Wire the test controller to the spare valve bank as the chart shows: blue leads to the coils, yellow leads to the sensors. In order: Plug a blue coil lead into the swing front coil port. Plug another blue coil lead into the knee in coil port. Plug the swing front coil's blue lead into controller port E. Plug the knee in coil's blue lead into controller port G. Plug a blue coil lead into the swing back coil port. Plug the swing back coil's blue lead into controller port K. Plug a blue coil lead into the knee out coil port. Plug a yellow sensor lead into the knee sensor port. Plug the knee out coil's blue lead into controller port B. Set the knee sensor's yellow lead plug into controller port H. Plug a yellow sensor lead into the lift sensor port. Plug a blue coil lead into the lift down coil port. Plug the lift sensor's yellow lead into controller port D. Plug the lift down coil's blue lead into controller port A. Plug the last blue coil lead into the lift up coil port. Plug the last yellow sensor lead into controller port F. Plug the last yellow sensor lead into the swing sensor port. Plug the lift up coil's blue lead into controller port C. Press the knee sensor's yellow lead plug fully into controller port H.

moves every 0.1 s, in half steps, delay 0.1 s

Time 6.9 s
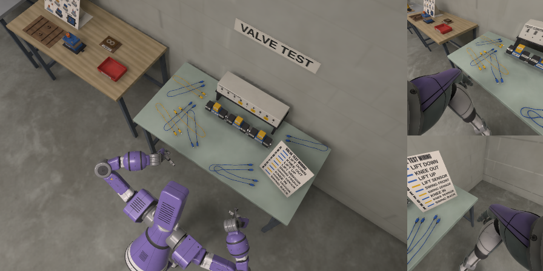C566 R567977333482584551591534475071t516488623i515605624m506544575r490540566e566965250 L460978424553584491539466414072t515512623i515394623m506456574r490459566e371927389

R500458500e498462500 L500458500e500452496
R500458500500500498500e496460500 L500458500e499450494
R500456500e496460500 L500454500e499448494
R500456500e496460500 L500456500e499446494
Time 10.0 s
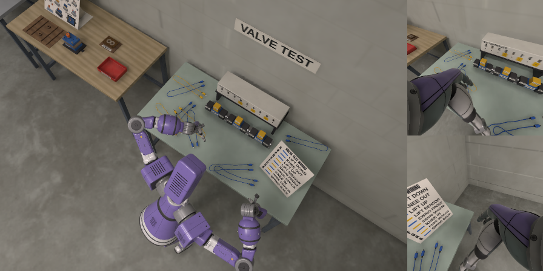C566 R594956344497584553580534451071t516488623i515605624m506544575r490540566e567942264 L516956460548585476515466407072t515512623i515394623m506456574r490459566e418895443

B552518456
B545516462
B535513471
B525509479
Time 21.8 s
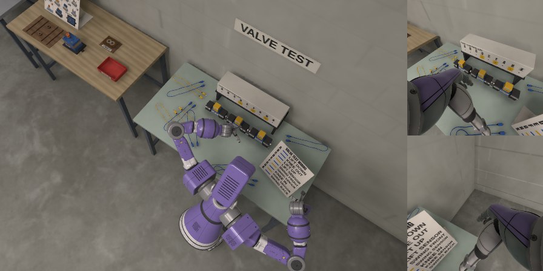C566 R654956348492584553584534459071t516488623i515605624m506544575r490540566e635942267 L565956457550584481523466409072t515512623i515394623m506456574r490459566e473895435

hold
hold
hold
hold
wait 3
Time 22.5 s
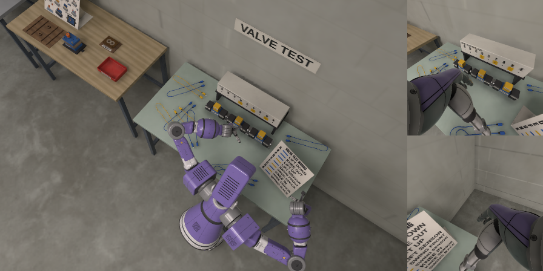C566 R654956348492584553584534459071t516488623i515605624m506544575r490540566e636942267 L566956457550584481523466409072t515512623i515394623m506456574r490459566e473895435

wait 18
L498516500498504498500t500498501i500508502
L494536501497508494500t500492502i500514502
L488566499495512490500t500488501i500517501
L483594496493518489500t500486501i500513500
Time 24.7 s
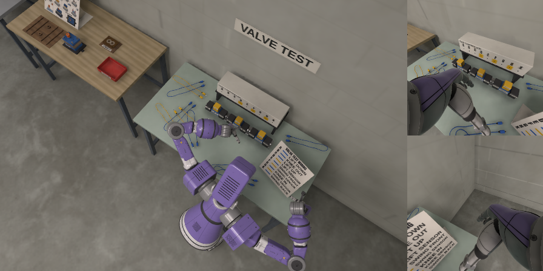C566 R654956348492584553584534459071t516488623i515605624m506544575r490540566e636942267 L565959457551583479520465409066t515510624i515402625m506456574r490459566e471898436

L486614483493522487500i500511500
L495620468493524489500t500495499i500513500
L501618456497524490500t500497498i500512500
L505614449501522492500t500492499i500512500
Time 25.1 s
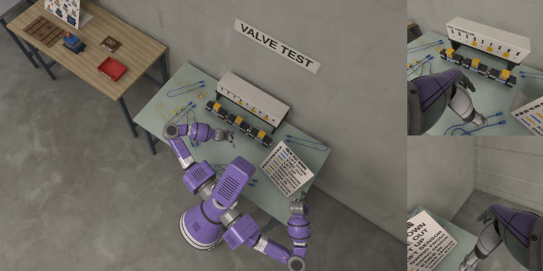C566 R654956348492584553584534459071t516488623i515605624m506544575r490540566e636942267 L563981453554577466503459409043t515496625i515419625m506456574r490459566e464919442

L508610441505520493500t500490500i500507500
L513614432508518497500t500489500i500505500
L520602425514516499500t500489500i500504500e505714475
L531594416520514500500t500489500e528704457
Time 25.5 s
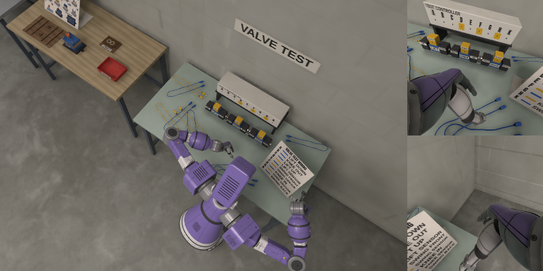C566 R654956348492584553584534459071t516488623i515605624m506544575r490540566e636942267 L565999440551576460487461409028t515486625i516430625m506456574r490459566e462946444

L547580409526510501500t500500499e556688444
L560574399528506503500t501492499i501511498m500500499r500500499e581680427
L561562395533502505500t500499500i499500500m501500500r500501500e597660413
L559548395533500507500t500497500m500500501e603630407
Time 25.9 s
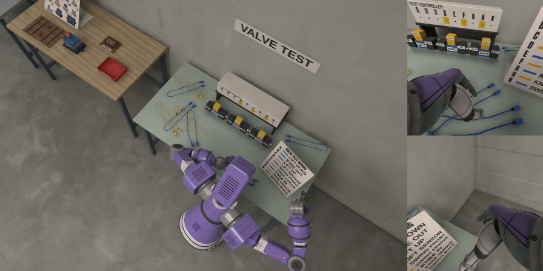C566 R654956348492584553584534459071t516488623i515605624m506544575r490540566e636942267 L573999422548582469480477405018t515479624i516434625m506456574r490459566e473986433

L553534412529498505500t500498500i500499500m500500501r500500501e594596416
L545524433524496503500t500498500i500498500e579562433
L532522456517496504500
L520514480510498503500t499499500
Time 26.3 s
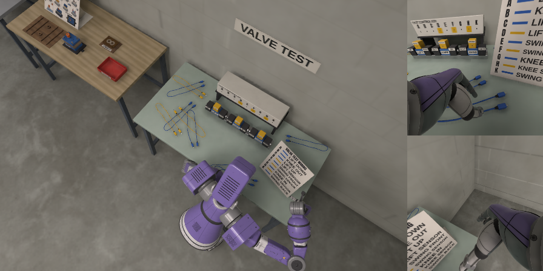C566 R654956348492585553584534458071t516488623i515605624m506544575r490540566e636943267 L584999404544589488481496402014t516475624i516435625m506456575r490460566e492999416

L507510493
hold
L500500500
hold
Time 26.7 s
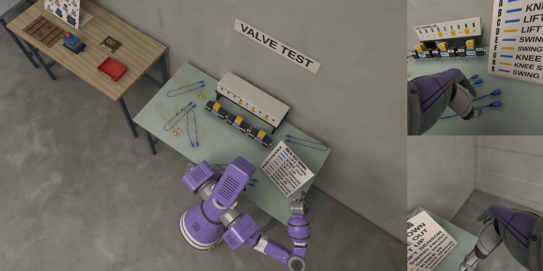C566 R654956348492584553584534459071t516488623i515605624m506544575r490540566e636942267 L587999401543590493482500402014t515474624i515433625m506456575r490460566e496999413

hold
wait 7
L510506499
L520512498500502500500
L536518498500506500500
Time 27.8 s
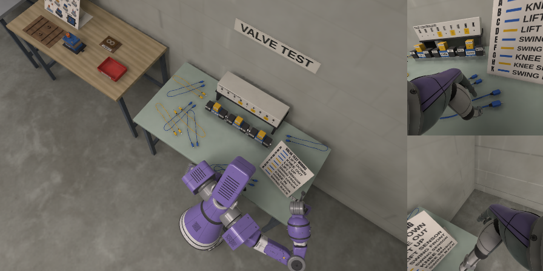C566 R654956348492584553584534459071t516488623i515605624m506544575r490540566e636942267 L588999401543590492482500402014t515474624i515433625m506456575r490460566e497999413

L548524497500510500500
L552530495498510500500
L548532495498510498500
L536532496500508498500
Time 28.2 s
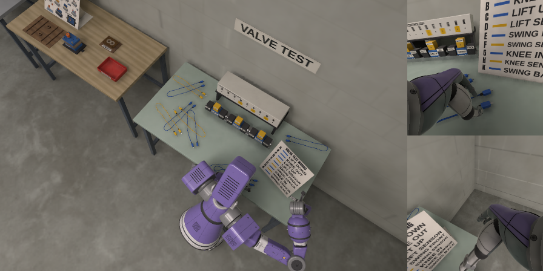C566 R654956348492584553584534459071t516488623i515605624m506544575r490540566e636942267 L598999400542590489476500403014t515474624i515433625m506456575r490460566e503999412

L524532497e514500501
L512526499500502500500
L506516501
L502508502
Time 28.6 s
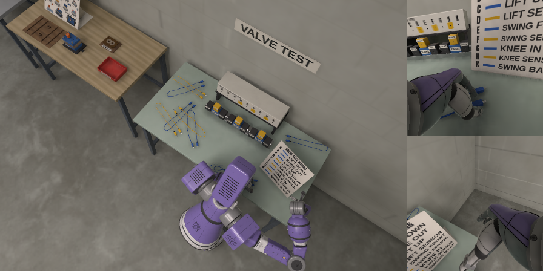C566 R654956348492584553584534459071t516488623i515605624m506544575r490540566e636942267 L603999400542590488473500404014t515474624i515433625m506456575r490460566e506999411

hold
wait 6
L498502500
hold
L498504500
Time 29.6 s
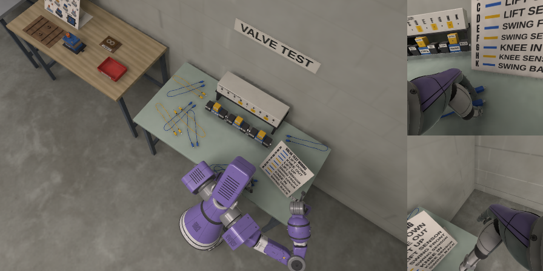C566 R654956348492584553584534459071t516488623i515605624m506544575r490540566e636942267 L603999400542590488473500404014t515474624i515433625m506456575r490460566e506999411

L498504500
L498506500
L500504500
L502504500
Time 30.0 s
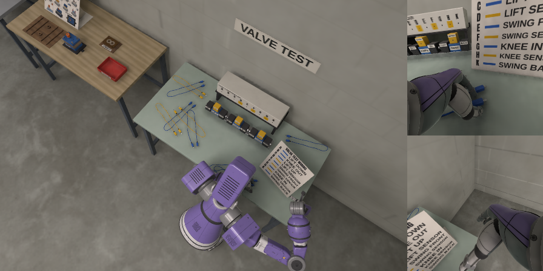C566 R654956348492584553584534459071t516488623i515605624m506544575r490540566e636942267 L602999400542590488473500404014t515474624i515433625m506456575r490460566e505999411

L500500500
L500500500
hold
hold
Lt500500501
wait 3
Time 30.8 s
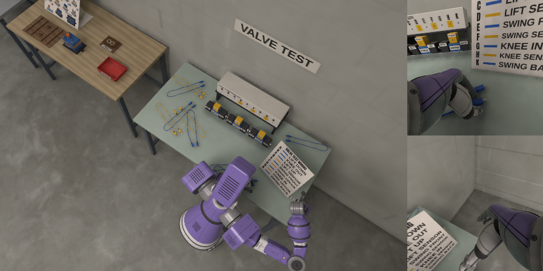C566 R654956348492584553584534459071t516488623i515605624m506544575r490540566e636942267 L602999400542590488473500404014t515473625i515433625m506456575r490460566e505999411

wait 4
L502502500
Lt500496499i499502500
Lt500494499i500504500
Lt500494500i500504500
Li501505500
Lt499497500i500505500
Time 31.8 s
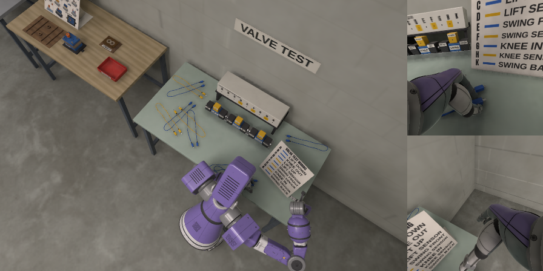C566 R654956348492584553584534459071t516488623i515605624m506544575r490540566e636942267 L602999400542590488473500404007t516469624i515436625m506456575r490460566e505999411

Lt499495500i500505500
L502498502t499494500i500505500
L500488502t499499500i500501500
L500478500t501491497i502509497m500500498r500500499
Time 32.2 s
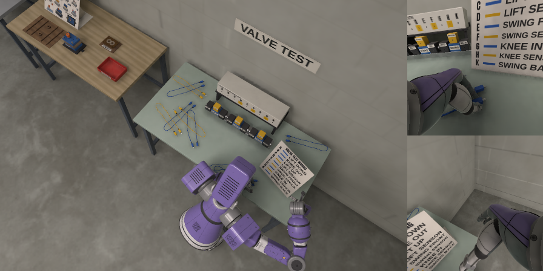C566 R654956348492584553584534459071t516488623i515605624m506544575r490540566e636942267 L603999400542590488473500404003t515466625i515440626m506456575r490460566e505999411

L496468500t502485494i503516494m500500497r500500497
L494460503t502489496i502510496m500500497
L492454505t501490497m500500497r500500497
L494454505m500500497r500500497
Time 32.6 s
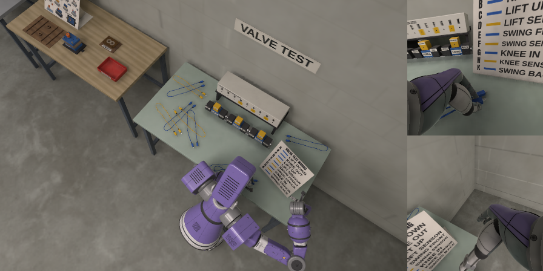C566 R654956348492584553584534459071t516488623i515605624m506544575r490540566e636942267 L602999401542590488473500404002t515465624i516441625m506456572r490460564e506999412

L496460502m500500497r500500497e509494511
L498470500
L498484500t502490497i501509497m500500497r500500497
hold
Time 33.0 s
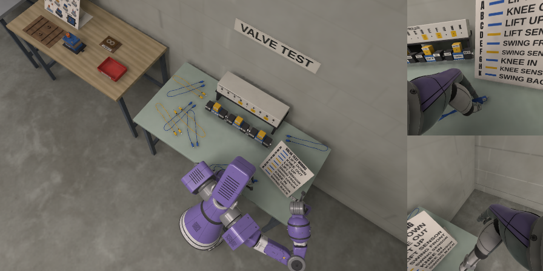C566 R654956348492584553584534459071t516488623i515605624m506544575r490540566e636942267 L601999401542590488473500404002t515466624i516441625m506456569r490460560e507999414

hold
Lm500500497r500499498
hold
hold
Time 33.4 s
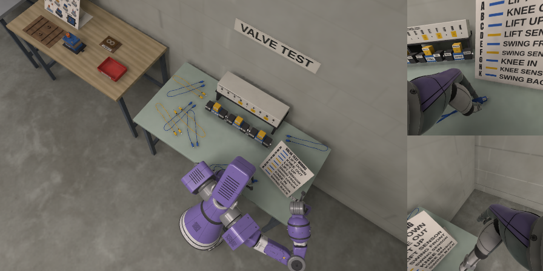C566 R654956348492584553584534459071t516488623i515605624m506544575r490540566e636942267 L601999401542590488473500404002t516466624i516441625m506456565r490459558e507999414

Lm500499498r500499499
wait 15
L500486504
L499470512t502489496r499499499
L496454539496494498500
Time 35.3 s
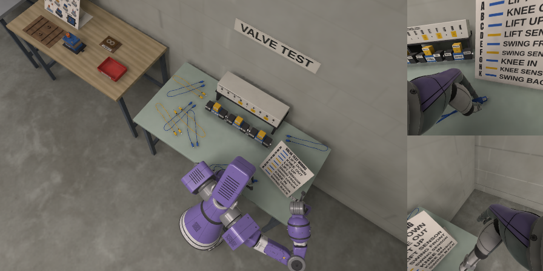C566 R654956348492584553584534459071t516488623i515605624m506544575r490540566e636942267 L601999401542590488473500404002t516466624i516441625m507455563r490458556e507999414

L493446565492488497500
L491446589488480497500e496478541
L492456599488474497500e496478539
L493468607489466495500e499484528
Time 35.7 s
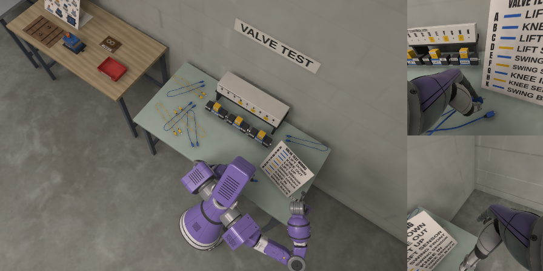C566 R654956348492584553584534459071t516488623i515605624m506544575r490540566e636942267 L599999413545588486481495402002t516465624i516441625m507455563r489457555e507999419

L491480604492462497500e502490518
L486490600494456499500e505494512
L484498596494452499500e511494507
L485512588496450498500i501512496
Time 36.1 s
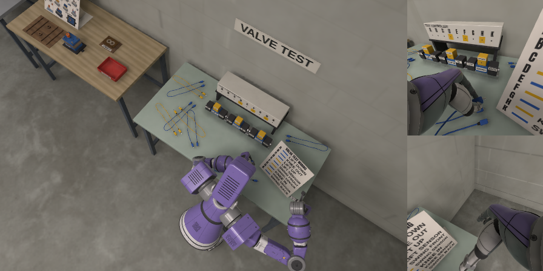C566 R654956348492584553584534459071t516488623i515605624m506544575r490540566e636942267 L597999436550586493507488401002t516465624i516441625m507455563r489457555e508999424

L489522586498448500500
L490530581498446502500t501486495i502514495
L492538577498444502500t502484494i503516494
L494546575498444504500t502481493i503518493e548498493
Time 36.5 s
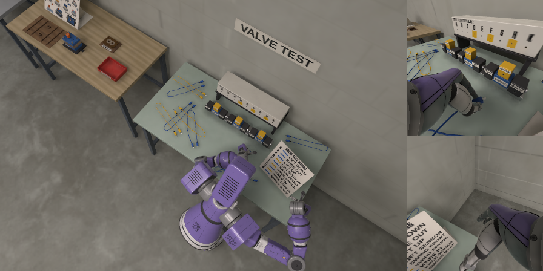C566 R654956348492584553584534459071t516488623i515605624m506544575r490540566e636942267 L594999455550586509543485411002t516465624i516441625m507455563r489457555e512999423

L500550574499446506500t502479492i504521491e554492498
L507550570499450506500t502477491i504523490
L514548561499458506500
L517538546500472504500
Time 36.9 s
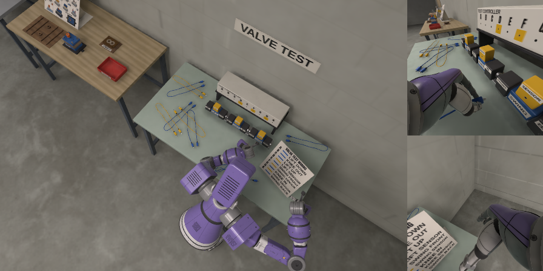C566 R654956348492584553584534459071t516488623i515605624m506544575r490540566e636943267 L594999471540588525574485434001t516464624i518441625m507455563r489457555e523999422

L514524533500486502500t504478491i501523489
L512510523
L512502519t506481493i501520492
L512500515t504488496i502512496
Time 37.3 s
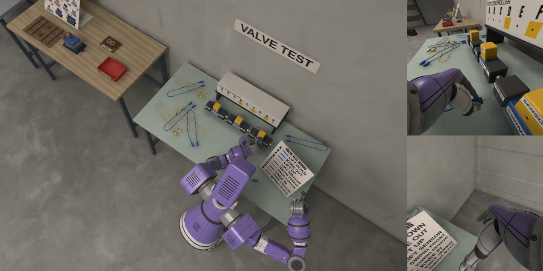C566 R654956348492584553584534459071t516488623i515605624m506544575r490540566e636943267 L596999479534589529582486445001t515464624i516442625m507455563r489457555e532999423

L509500511t502490497i501509497
L507500507i500510496
L505500506t501490497
hold
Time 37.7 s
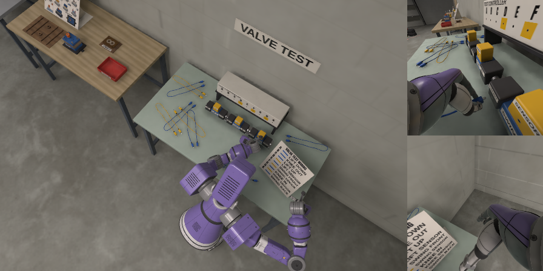C566 R654956348492584553584534459071t516488623i515605624m506544575r490540566e636943267 L598999482535589529582486444002t517465624i516441625m507455563r489457555e534999423

hold
hold
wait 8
L502498504494504503500t500490497
L507498507491508507500
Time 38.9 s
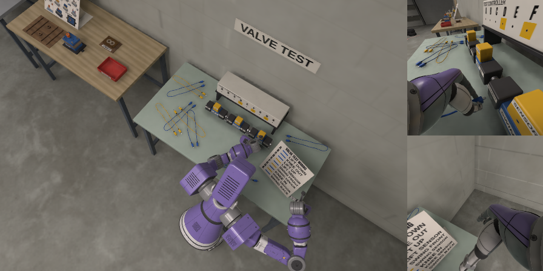C566 R654956348492584553584534459071t516488623i515605624m506544575r490540566e636943267 L598999482535589529582486444002t517465624i516441625m507455563r489457555e534999423

L509498511491508507500
L511498509
L509498509498502500500
L507498509
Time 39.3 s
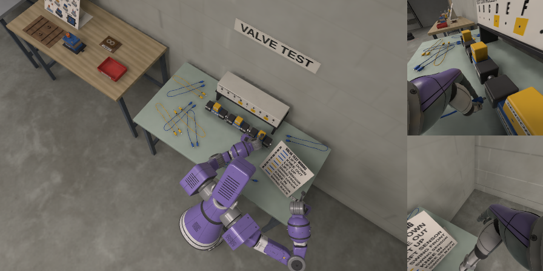C566 R654956348492584553584534459071t516488623i515605624m506544575r490540566e636942267 L600999484533592523580486442002t516465624i516441625m507455563r489457555e537996425

L505500508
L505500506
L504500504
L504500504t500490497i502511497
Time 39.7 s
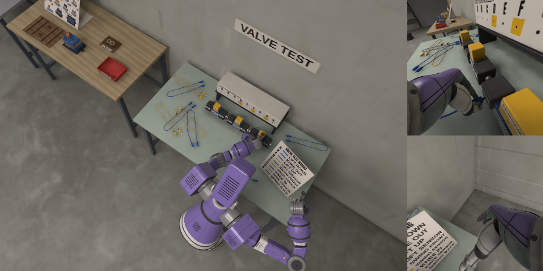C566 R654956348492584553584534459071t516488623i515605624m506544575r490540566e636943267 L601999485533592522580486441002t516465624i516441625m507455563r489457555e538995426

L504500504t500488496i502513496
Lt501485495i503516494
Lt502484494i503518493
Lt502482493i504520492
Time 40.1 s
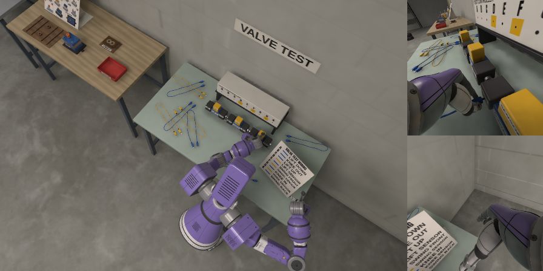C566 R654956348492584553584534459071t516488623i515605624m506544575r490540566e636943267 L601999485533592522580486441002t516465624i516441625m507455563r489457555e539994426

Lt502480492i504522491
hold
Li502523490
hold
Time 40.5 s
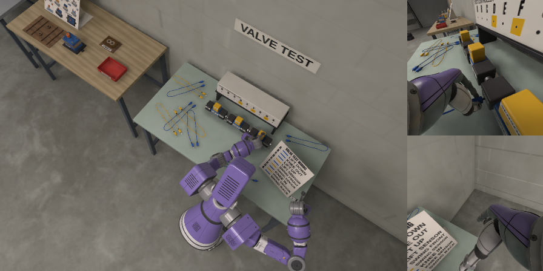C566 R654956348492584553584534459071t516488623i515605624m506544575r490540566e636943267 L601999486532592522580486441001t516463623i519441626m507455563r489457555e539994426

hold
hold
hold
hold
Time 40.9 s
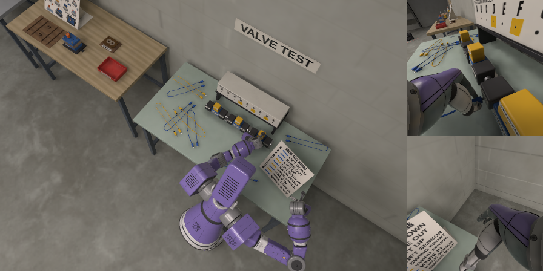C566 R654956348492584553584534459071t516488623i515605624m506544575r490540566e636942267 L601999486533592522580486441001t516464624i516441625m507455563r489457555e539994426

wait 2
L504500502500498500500t503476490i505527487
L506498503500496500500t504475489i506528486
L508498503500496500500i506529486
L510500503500496500500
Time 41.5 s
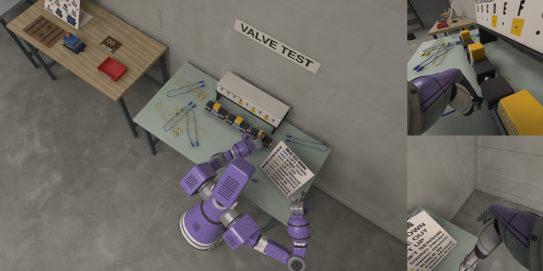C566 R654956348492584553584534459071t516488623i515605624m506544575r490540566e636943267 L601999486532592523581486443001t516464624i516441625m507455563r489457555e540994426

L513500505500496498500
L513498509502496498500
L513496511
L513498511
